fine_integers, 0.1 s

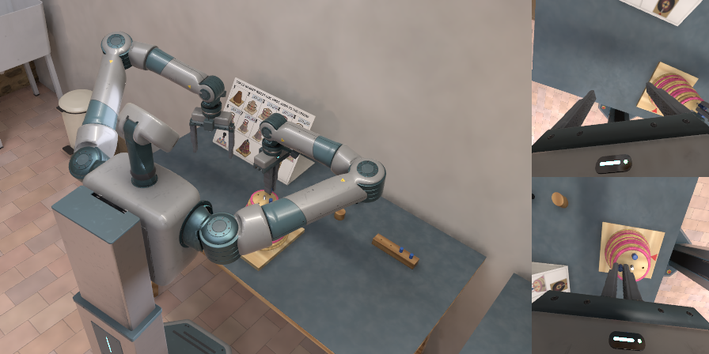R 476 -137 211, 0 0 -100, -99 15 0, 11. L 484 114 248, 0 0 -100, 36 -93 0, 120. Base. Camera -625 -791 1410, 64 39 -67, 55 -83 4
47590,-13682,21129,-20532,23772,21,1132,48431,11390,24812,-30872,-5792,45,11952,0,0,0

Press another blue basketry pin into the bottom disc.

47451,-13589,20943,-20547,23773,13,33,48421,11389,24806,-30874,-5790,33,11952,-3,1,1
